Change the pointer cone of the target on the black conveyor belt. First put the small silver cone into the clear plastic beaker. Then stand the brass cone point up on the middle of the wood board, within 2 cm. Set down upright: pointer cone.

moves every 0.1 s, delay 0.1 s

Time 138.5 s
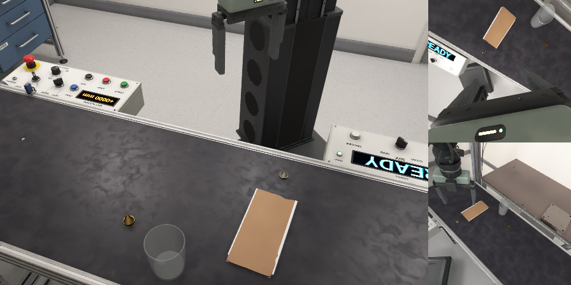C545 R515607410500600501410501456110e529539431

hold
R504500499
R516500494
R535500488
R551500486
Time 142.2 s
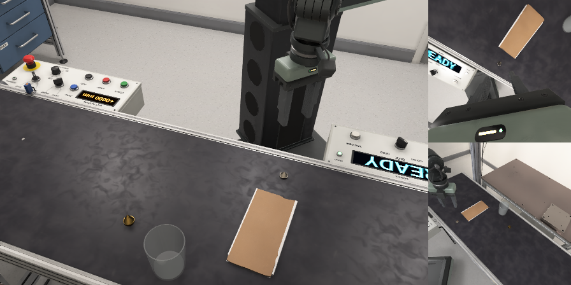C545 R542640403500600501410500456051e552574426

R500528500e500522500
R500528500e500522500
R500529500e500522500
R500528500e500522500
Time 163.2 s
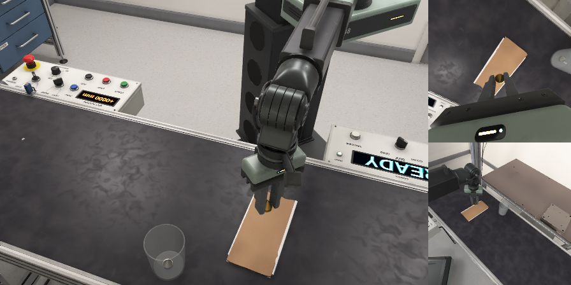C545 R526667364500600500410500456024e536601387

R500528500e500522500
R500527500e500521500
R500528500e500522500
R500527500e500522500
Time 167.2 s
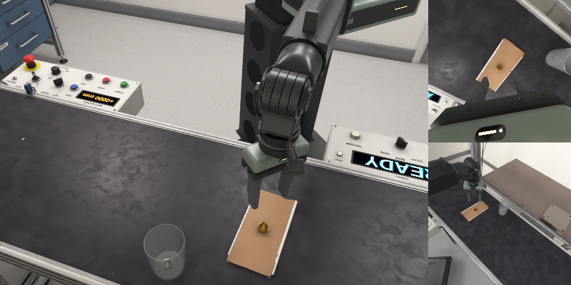C545 R526657364500600501410500456060e535589387

done
